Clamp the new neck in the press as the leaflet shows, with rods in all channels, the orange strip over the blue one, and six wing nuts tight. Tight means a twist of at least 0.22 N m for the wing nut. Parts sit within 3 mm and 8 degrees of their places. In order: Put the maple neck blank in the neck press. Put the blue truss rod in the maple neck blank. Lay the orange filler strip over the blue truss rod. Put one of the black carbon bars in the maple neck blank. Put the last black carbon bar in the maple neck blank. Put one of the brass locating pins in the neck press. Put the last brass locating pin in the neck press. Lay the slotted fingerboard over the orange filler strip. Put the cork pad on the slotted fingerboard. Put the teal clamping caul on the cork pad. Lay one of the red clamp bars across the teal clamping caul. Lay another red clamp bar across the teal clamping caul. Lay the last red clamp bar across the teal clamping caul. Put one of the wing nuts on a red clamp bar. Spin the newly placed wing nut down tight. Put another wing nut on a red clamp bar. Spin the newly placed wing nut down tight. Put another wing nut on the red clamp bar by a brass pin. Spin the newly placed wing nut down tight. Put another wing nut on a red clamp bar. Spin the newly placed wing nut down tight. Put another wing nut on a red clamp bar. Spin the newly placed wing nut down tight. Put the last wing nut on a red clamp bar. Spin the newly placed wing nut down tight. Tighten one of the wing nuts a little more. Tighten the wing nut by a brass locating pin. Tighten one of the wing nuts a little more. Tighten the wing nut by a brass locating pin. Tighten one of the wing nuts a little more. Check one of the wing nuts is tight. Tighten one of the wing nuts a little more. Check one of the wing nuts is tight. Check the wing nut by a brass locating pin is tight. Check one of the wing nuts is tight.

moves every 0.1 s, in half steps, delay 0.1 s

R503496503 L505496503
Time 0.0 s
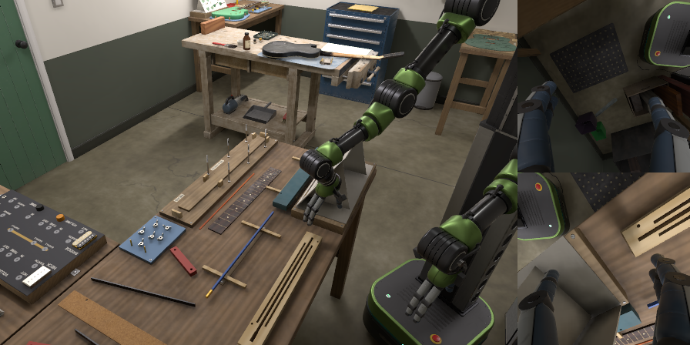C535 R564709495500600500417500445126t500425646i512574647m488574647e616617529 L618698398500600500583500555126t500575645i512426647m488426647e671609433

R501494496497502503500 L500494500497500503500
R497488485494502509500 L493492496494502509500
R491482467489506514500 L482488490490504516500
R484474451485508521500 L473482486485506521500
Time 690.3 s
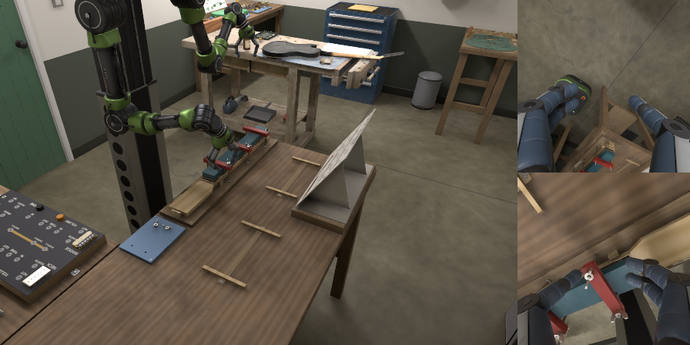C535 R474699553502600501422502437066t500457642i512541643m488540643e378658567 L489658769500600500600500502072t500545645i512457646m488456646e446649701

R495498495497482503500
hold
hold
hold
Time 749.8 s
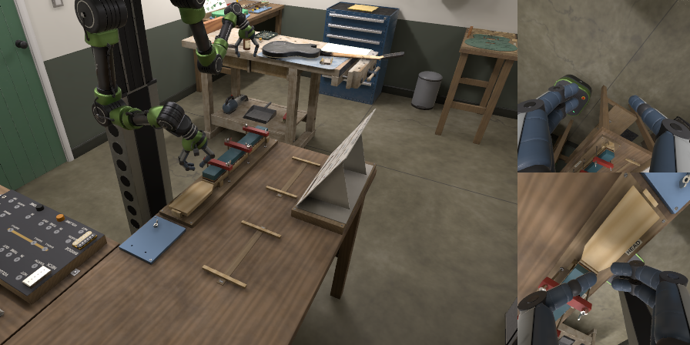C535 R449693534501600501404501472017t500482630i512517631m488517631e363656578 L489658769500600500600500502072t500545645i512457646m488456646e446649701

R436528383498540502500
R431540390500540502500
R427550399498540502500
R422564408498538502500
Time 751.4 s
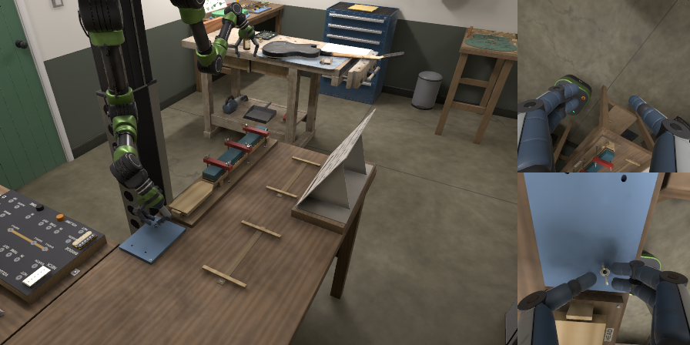C535 R417722492500600500404500529017t500482630i512517631m488517631e375657578 L489658769500600500600500502072t500545645i512457646m488456646e446649701

hold
R500502500500498500500
R500504500500488500500
R502506502500480500500
R500510502500482500500
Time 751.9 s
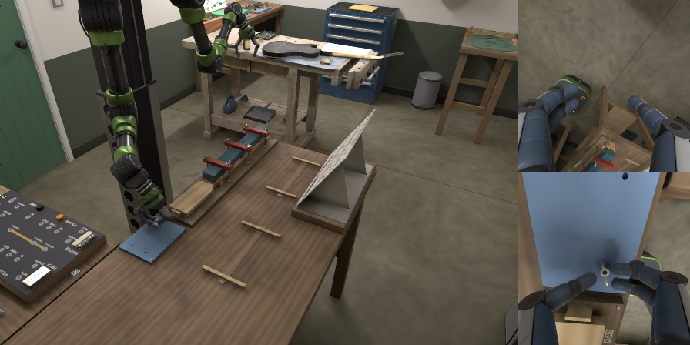C535 R417723492500600500404500527017t500482630i512517631m488517631e375657578 L489658769500600500600500502072t500545645i512457646m488456646e446649701

R500512502
R498514502
R498512502
R498510500
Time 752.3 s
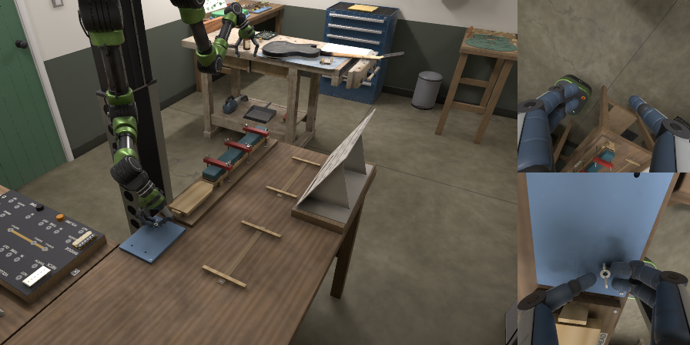C535 R418725492500600500402500519017t500482630i512517631m488517631e375657577 L489658769500600500600500502072t500545645i512457646m488456646e446649701

hold
R498506500
hold
R498506500
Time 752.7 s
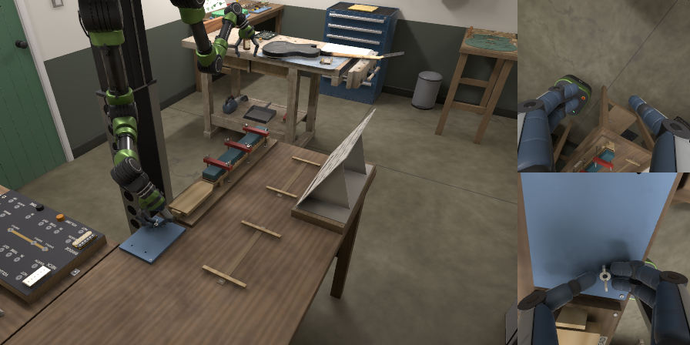C535 R418726492500600500402500519017t500482630i512517631m488517631e376657577 L489658769500600500600500502072t500545645i512457646m488456646e446649701

hold
R498500500
hold
Rt500499500
Rt500499500
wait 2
Rt500501500i500498500m500498500
Rt500505500i500495500m500495500
Ri500495500
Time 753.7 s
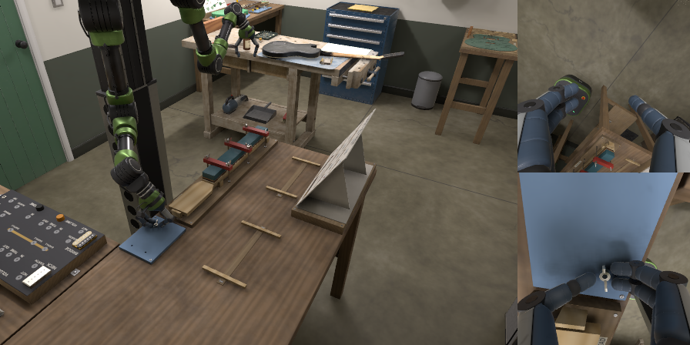C535 R418726492500600500402500519018t500482629i512517631m488517631e376657577 L489658769500600500600500502072t500545645i512457646m488456646e446649701

Rt500505500i500495500m500495500
Rt500505500i500495500m500495500
Rt500505500i500495500m500495500
Rt500499500i500499500m500495500
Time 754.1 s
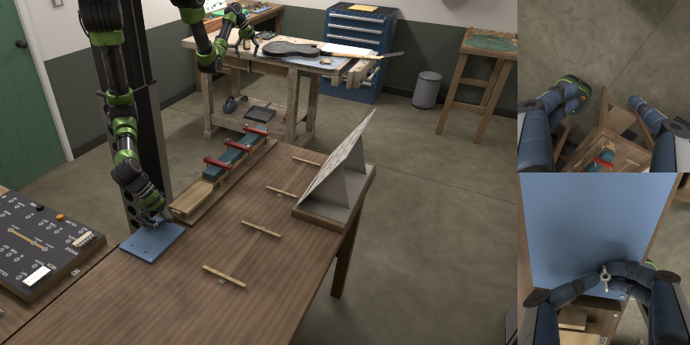C535 R418726492500600500402500519007t500487629i512511631m488511631e376657577 L489658769500600500600500502072t500545645i512457646m488456646e446649701

R498502500t500501499i500498499m500499499
Rt500504497i500497497m500498498
Rt500506497
Ri500496498m500498498
